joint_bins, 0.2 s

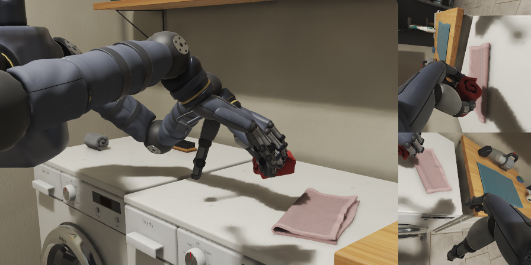R joints 87 61 -79 124 -114 73 -130, 501 -200 173, 0 0 -100, 96 26 0, 96, tips 16 -12 123, 21 106 124, 4 106 125, -13 107 122, -28 104 102. L joints 43 23 -43 113 27 -81 -20, 578 75 108, 51 28 -81, -47 88 0, 34, tips 16 -21 125, 21 -70 126, 4 -70 126, -13 -65 122, -27 -64 109. Torso joints 681. Camera 519 -1024 405, -8 98 -20, 100 8 -3

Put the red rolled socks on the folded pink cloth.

128 128 128 128 128 128 128 255 128 128 128 128 128 128 128 128 128 128 128 128 128 128 128 137 107 122 103 104 121 146 51 128 128 128 128 128 128 128 128 128 128 128 128 128 128 128 128
